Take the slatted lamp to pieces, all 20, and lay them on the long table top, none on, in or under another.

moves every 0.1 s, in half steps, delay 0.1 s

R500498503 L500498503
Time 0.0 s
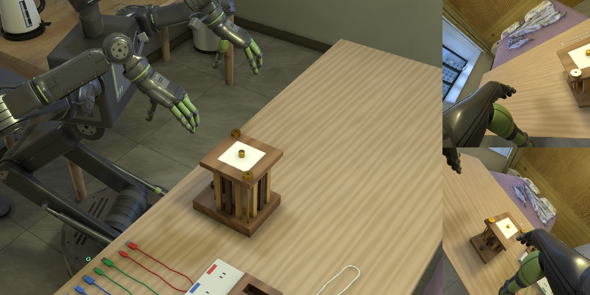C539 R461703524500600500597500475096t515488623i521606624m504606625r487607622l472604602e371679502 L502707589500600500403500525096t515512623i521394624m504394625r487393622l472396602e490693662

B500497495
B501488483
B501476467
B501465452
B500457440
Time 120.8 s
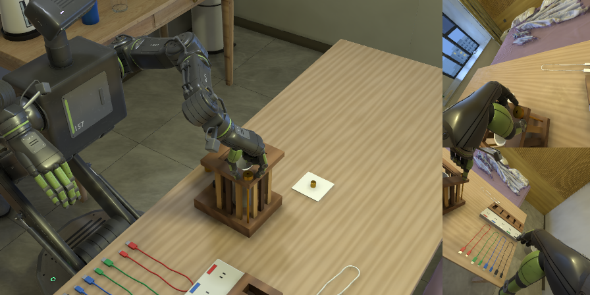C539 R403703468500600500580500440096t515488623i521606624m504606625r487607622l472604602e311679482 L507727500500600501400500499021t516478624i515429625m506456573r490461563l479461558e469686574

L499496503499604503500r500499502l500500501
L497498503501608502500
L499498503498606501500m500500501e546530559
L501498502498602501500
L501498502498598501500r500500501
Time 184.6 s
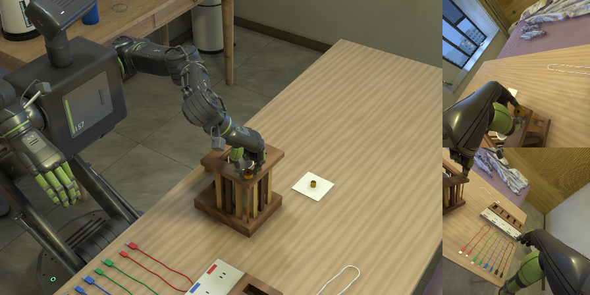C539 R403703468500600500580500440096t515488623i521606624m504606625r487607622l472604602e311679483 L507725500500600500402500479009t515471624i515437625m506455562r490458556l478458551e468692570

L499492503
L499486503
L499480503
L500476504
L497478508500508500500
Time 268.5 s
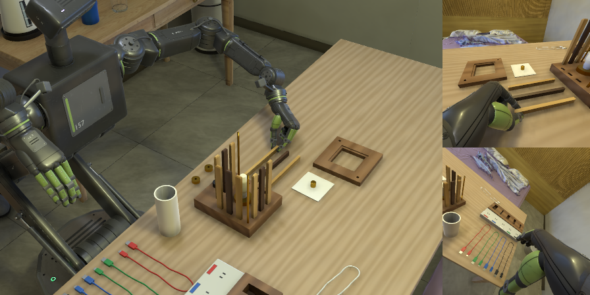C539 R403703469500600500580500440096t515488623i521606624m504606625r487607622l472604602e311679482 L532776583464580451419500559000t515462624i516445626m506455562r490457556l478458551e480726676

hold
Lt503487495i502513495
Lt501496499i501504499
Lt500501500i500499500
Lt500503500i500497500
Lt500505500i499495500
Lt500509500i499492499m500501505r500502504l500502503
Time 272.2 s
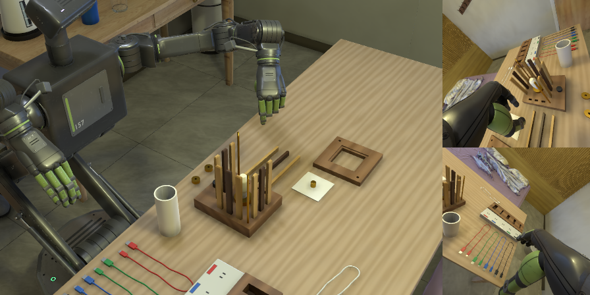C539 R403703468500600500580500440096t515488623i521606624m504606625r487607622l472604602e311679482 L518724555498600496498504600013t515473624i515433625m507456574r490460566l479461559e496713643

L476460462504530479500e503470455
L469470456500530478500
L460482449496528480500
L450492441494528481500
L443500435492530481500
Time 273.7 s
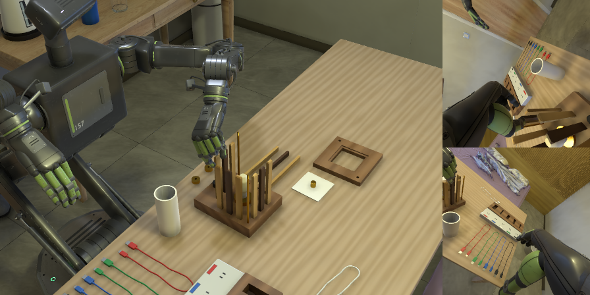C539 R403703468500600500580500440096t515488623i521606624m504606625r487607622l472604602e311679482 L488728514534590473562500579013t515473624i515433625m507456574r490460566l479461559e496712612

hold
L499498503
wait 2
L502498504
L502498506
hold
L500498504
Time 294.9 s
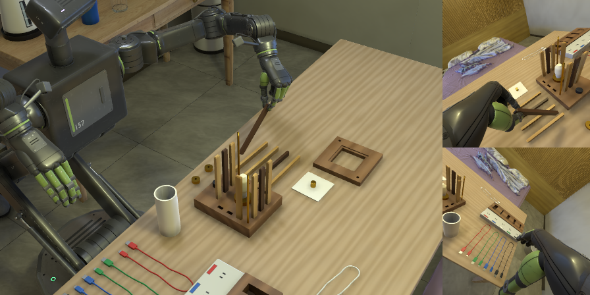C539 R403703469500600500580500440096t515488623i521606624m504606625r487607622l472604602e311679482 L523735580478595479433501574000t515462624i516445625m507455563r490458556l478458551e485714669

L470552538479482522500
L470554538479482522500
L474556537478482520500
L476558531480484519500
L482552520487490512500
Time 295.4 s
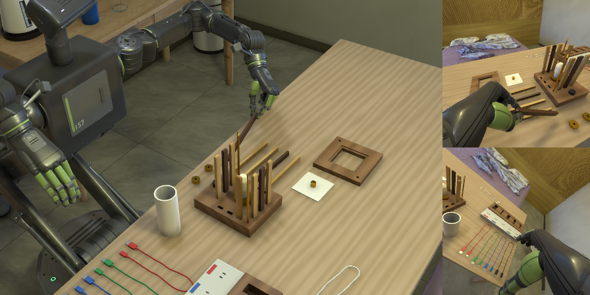C539 R403703469500600500580500440096t515488623i521606624m504606625r487607622l472604602e311679482 L515749589466583456421500562000t515462624i516445625m507455563r490458556l478458551e471715686

L490544508
L498532501498500501500
L501528502
L505530507
L509536511
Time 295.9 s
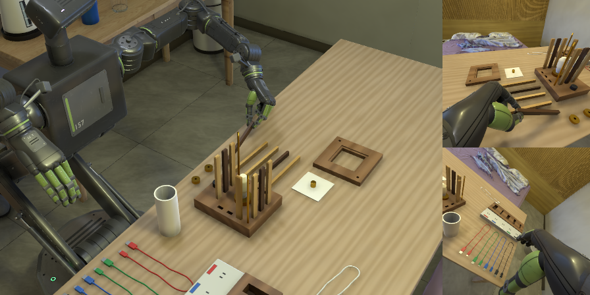C539 R403703469500600500580500440096t515488623i521606624m504606625r487607622l472604602e311679482 L514759591464580451420500560000t515462624i516445625m507455563r490458556l478458551e466715690

L510540513
L509540511
L507540508
L505540507
L502534506
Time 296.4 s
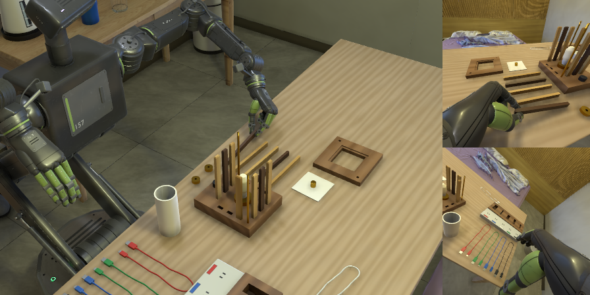C539 R403703469500600500580500440096t515488623i521606624m504606625r487607622l472604602e311679482 L516770595464580451420500560000t515462624i516445625m507455563r490458556l478458551e467715689

L503526503
L502518499
hold
L500502500
hold
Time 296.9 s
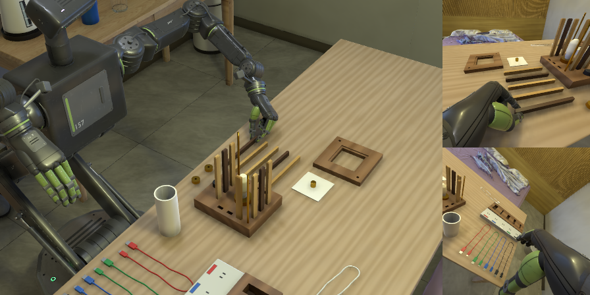C539 R403703469500600500580500440096t515488623i521606624m504606625r487607622l472604602e311679482 L516776595464580451420500560000t515462624i516445625m507455563r490458556l478458551e468716689

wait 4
L500500496
hold
hold
hold
Lt501492497i501508497
Lt501500500i500501500
Lt500502500i500498500
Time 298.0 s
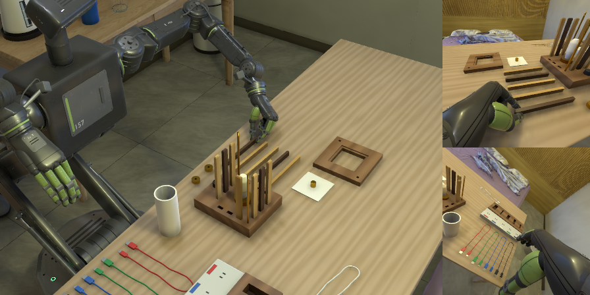C539 R403703469500600500580500440096t515488623i521606624m504606625r487607622l472604602e311679482 L516776595464580451420500560000t515462624i516444625m507455563r490458556l478458551e468717688

Lt500504500i500496500
Lt500507500i499493500m500500502r500501502l500501501
Lt500508500i499493500m500501505r501503503l501503503
Lt500505500m500501504r500501506l500501504
Li500498500m500501507r500500504l500501503
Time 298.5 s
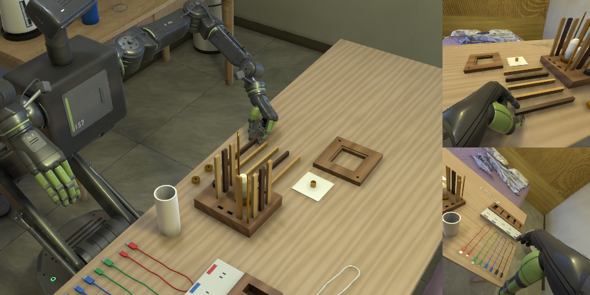C539 R403703469500600500580500440096t515488623i521606624m504606625r487607622l472604602e311679482 L516776595464580451420500560008t515469624i515437626m507456565r490459558l478459552e468717688

L500494500t500502500i500498500r500501503l501501506
L500488500m500500505r500500502
L499474498r500500502
L499460498m500500502r500500502
L500462500r500500502
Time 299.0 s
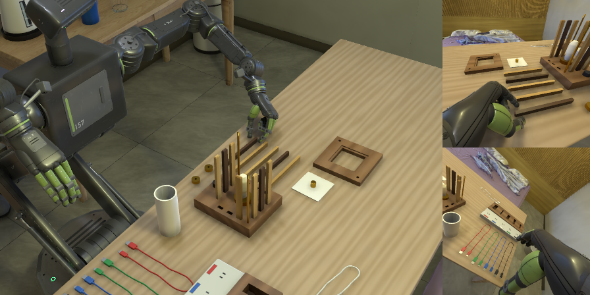C539 R403703469500600500580500440096t515488623i521606624m504606625r487607622l472604602e311679482 L516773595464580451420500559012t515473624i515434626m507457573r490460563l479461559e468716689

L500480500r500500502
hold
hold
L502484488503506497500
L504468479508512493500
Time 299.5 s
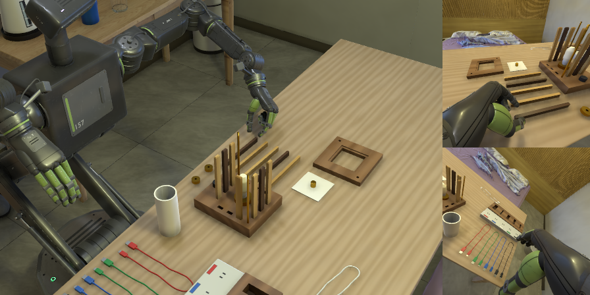C539 R403703469500600500580500440096t515488623i521606624m504606625r487607622l472604602e311679482 L516768595464580451420500559012t515473624i515434626m507457574r490460566l479461559e467715690

L508452467511520489500
L507442458512528487500
L506434452514530486500e547506457
L509434453514530486500
L509436453513530484500
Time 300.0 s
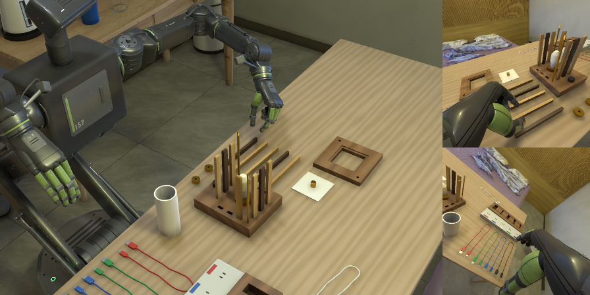C539 R403703469500600500580500440096t515488623i521606624m504606625r487607622l472604602e311679482 L518756587465587467433501574012t515473624i515434626m507457574r490460566l479461559e475717682

L506440452513530484500e549492441
L507442448510530483500
L507448443507528480500
L508454441504528479500
L508456441504530479500
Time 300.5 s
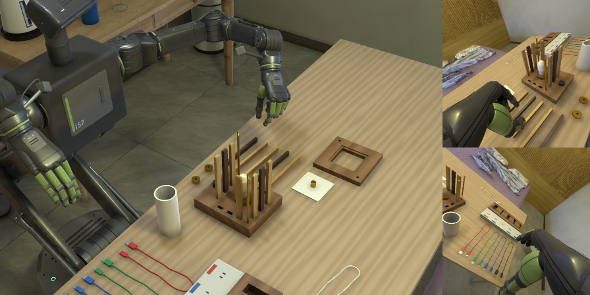C539 R403703469500600500580500440096t515488623i521606624m504606625r487607622l472604602e311679482 L520741574473595485456502590012t515473624i515434626m507457574r490460566l479461559e487716666

L508458441504530479500
L508460441504528479500
L508458441502528480500
L506456441502530480500e516470429
L506458441502530478500
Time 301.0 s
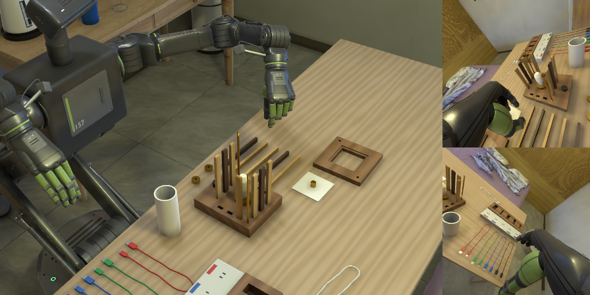C539 R403703468500600500580500440096t515488623i521606624m504606625r487607622l472604602e311679482 L524730558489599494483504599012t515473624i515434626m507457574r490460566l479461559e495711646

L506458441504528477500
L504458442504528479500
L502460443502530480500
L489470442500530478500
L472480438498528479500
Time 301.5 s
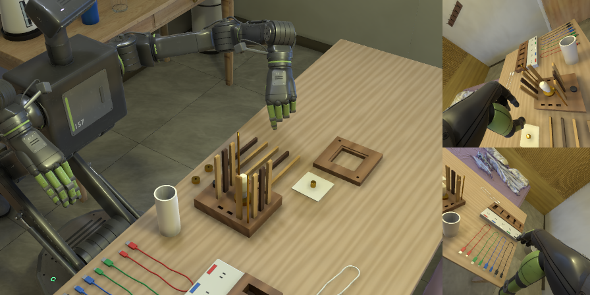C539 R403703468500600500580500440096t515488623i521606624m504606625r487607622l472604602e310679482 L526719541507600498512501599012t515473624i515434626m507457574r490460566l479461559e497703626

L456492434494528481500
L444500432490530480500e495500467
L440506432490530480500
L438504433490530480500
L439502430490530480500
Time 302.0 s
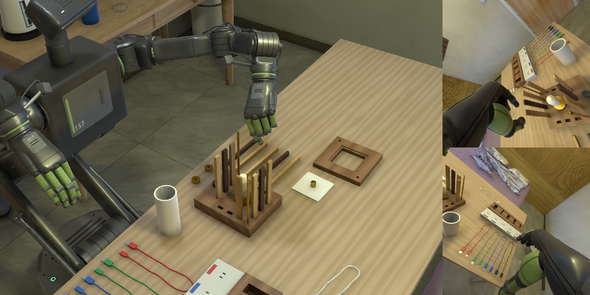C539 R403703468500600500580500440096t515488623i521606624m504606625r487607622l472604602e311680482 L515718523524596488539501592012t515473624i515434626m507457574r490460566l479461559e495701614

L442508433491528482500
L451520444492524486500e494510466
L461532458493520488500
L478540479496512491500
L491544495
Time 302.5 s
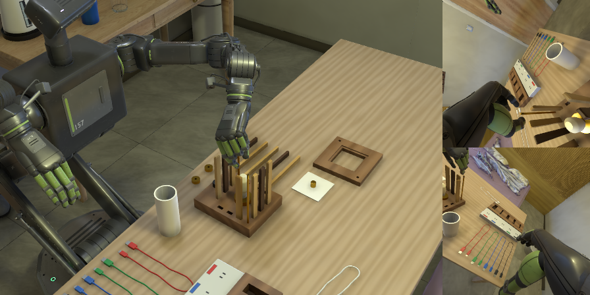C539 R403703468500600500580500440096t515488623i521606624m504606625r487607622l472604602e311679482 L501722505534590474560500580012t515473624i515434626m507457574r490460566l479461559e494704604

L499524503498500501500
hold
L499498503
hold
hold
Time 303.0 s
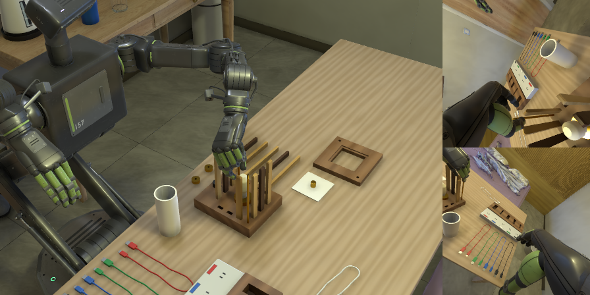C539 R403703468500600500580500440096t515488623i521606624m504606625r487607622l472604602e311679482 L500728504535590473561500579012t515473624i515434626m507457574r490460566l479461559e494708605

hold
L500496504
L499496507
hold
hold
hold
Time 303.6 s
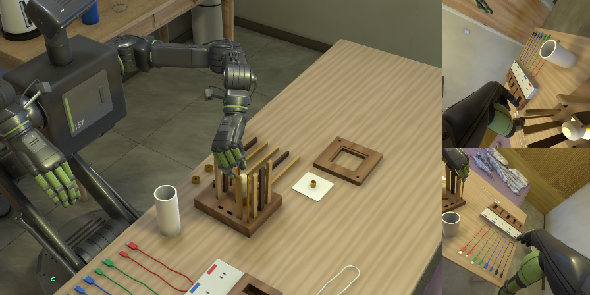C539 R403703468500600500580500440096t515488623i521606624m504606625r487607622l472604602e311679482 L500728505535590473562500579012t515473624i515434626m507457574r490460566l479461559e494708605

L502510504t500498500i500503499
L502520504t501493499i501508498m500500498r500499498l500499499
L502524504t500499500i500503500m499500500r500499500l500499500
L502520504t500495499i500506499m500500499r500499499l500500499
L500516504t499501500i499498500m500499501r500500501l500500501
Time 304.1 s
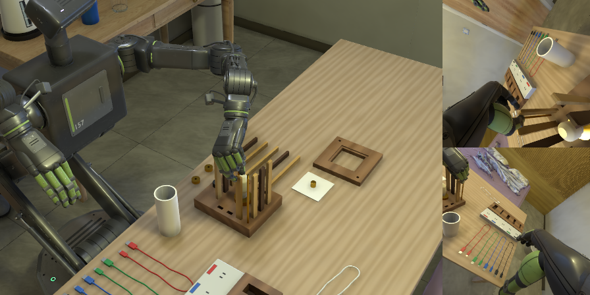C539 R403703468500600500580500440096t515488623i521606624m504606625r487607622l472604602e311679482 L500732505535590473561500579006t516469624i516439625m506457573r490459565l479460559e495710606

L499512503t500494499i501505499m500499499r500500499l500500499
Lt500501501i500499501m500500501r500500501l500500501
Lt501495499i501505499m500500499r500500499l500500499
Lt500500501i500500501m500500501r500500501l500500501
Lt500498501i500502501
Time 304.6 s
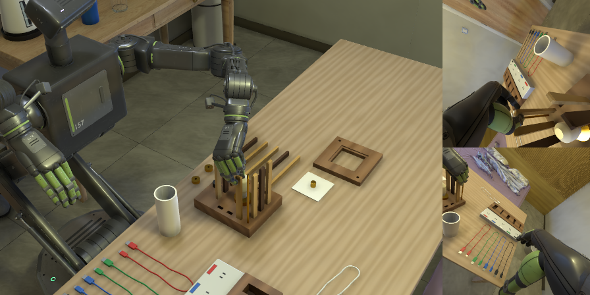C539 R403703468500600500580500440096t515488623i521606624m504606625r487607622l472604602e310679482 L500734505535590473561500579001t516466623i516442624m507456573r490459565l479461559e495712606

Lt499499501
Lt499496500i500504500m500500501
Lt499495500i500505500
Lt500499500i500502500
Lt501494498i501507497m500500499l500500499
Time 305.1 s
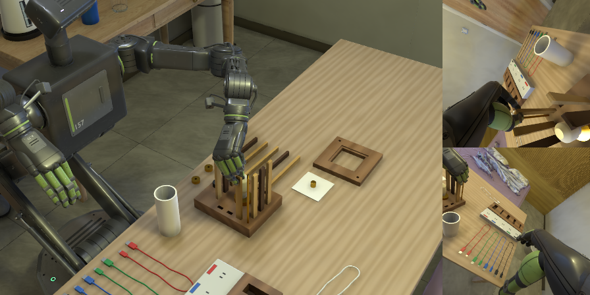C539 R403703468500600500580500440096t515488623i521606624m504606625r487607622l472604602e310679482 L500734505535590473561500579000t514464625i516444626m506456574r490459566l478461560e495712606

Lt502487495i502513494m500500497r500500497l500500497
Lt502482493i503516493l501500497
Lm500500497r500500497
Lm500500497r500500497l501499498
Lm500500497l500500498
Lm500500497r500500497l500500498
